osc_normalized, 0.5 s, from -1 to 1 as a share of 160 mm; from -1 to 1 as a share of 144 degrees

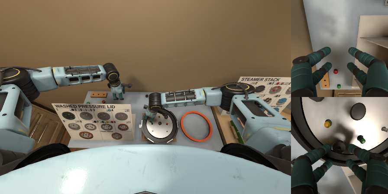R 339 -31 93, 3 8 -100, -93 37 0, 30, tips 19 -23 131, 19 23 131, -19 22 131, -19 -22 131. L 460 171 156, 0 0 -100, -100 3 0, 34, tips 18 25 131, 19 -25 131, -19 -25 131, -19 25 131. Base. Head 0 60. Camera 121 1 729, 49 0 -87, 0 -100 0

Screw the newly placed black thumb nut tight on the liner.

[-0.067, -0.008, -0.011, 0.000, 0.002, 0.237, 0.87, 0.000, 0.089, -0.024, 0.000, -0.115, -0.032, 0.000, -0.120, -0.034, 0.000, 0.117, -0.035, 0.000, 0.000, 0.000, 0.000, 0.000, 0.000, 0.39, 0.000, 0.000, 0.000, 0.000, 0.000, 0.000, 0.000, 0.000, 0.000, 0.000, 0.000, 0.000, 0.000, 0.000, 0.000, 0.000, 0.000]
